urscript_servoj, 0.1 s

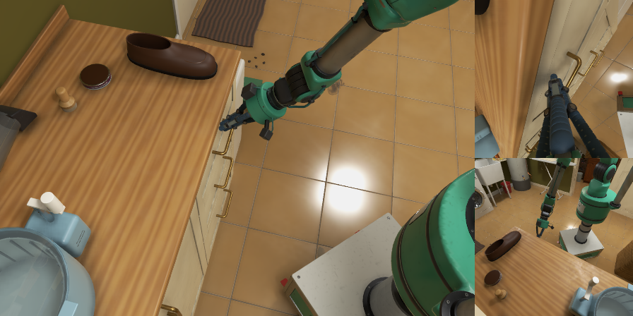R joints -14 4 79 75 116 28 -114, 666 284 132, 41 53 -74, 38 -84 -39, 2. Torso joints 175. Camera 105 608 1062, 42 -28 -86, -52 -85 2
servoj([-0.2409, 0.0653, 1.3864, 1.3029, 2.0216, 0.4867, -1.9878])
rq_move(251)
set_torso([0.175])

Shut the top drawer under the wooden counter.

servoj([-0.2446, 0.0733, 1.3851, 1.2921, 2.0233, 0.4862, -1.9856])
rq_move(255)
